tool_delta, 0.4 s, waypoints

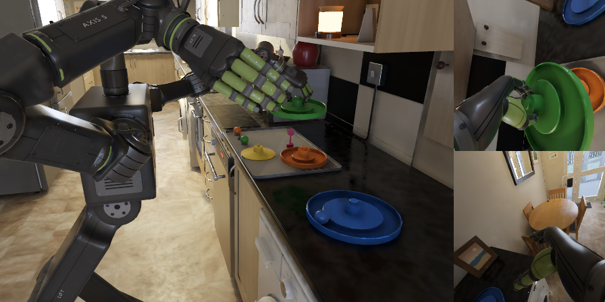R 62 96 527, 76 61 22, 28 -1 -96, 96, tips 15 -12 123, 21 106 124, 4 106 125, -13 107 122, -28 104 102. L 265 292 1245, 27 86 43, -86 2 51, 36, tips 15 -21 124, 24 -73 126, 6 -70 125, -10 -43 56, -22 -42 51. Base. Camera 528, 0 37 93, 100 1 0

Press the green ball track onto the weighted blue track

R500501500 L603399451516504528485t502471491i498517496m500513495r500500500l501500501 B500500500
